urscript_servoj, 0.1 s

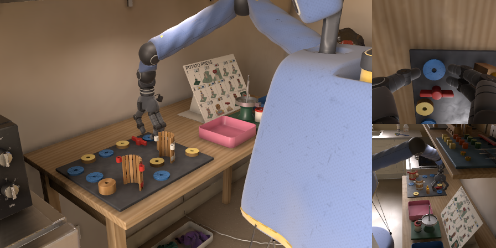R joints 117 10 -125 95 -58 24 -10, 786 36 37, 0 0 -100, -100 -7 0, 58, tips 0 -41 166, 15 39 168, -15 39 167. Torso joints 559. Base. Camera -376 844 645, 70 -61 -37, -66 -75 0
servoj([2.0478, 0.1731, -2.1870, 1.6606, -1.0096, 0.4156, -0.1810])
rq_move(158)
set_thumb([0.000, -0.041, 0.166])
set_index([0.015, 0.039, 0.168])
set_middle([-0.015, 0.039, 0.167])
set_torso([0.559])
set_base([0.000, 0.000, 0.0000])

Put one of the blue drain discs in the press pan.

servoj([2.0424, 0.1709, -2.1986, 1.6610, -0.9963, 0.4090, -0.1785])
set_index([0.015, 0.040, 0.168])
set_base([0.000, 0.000, -0.0004])
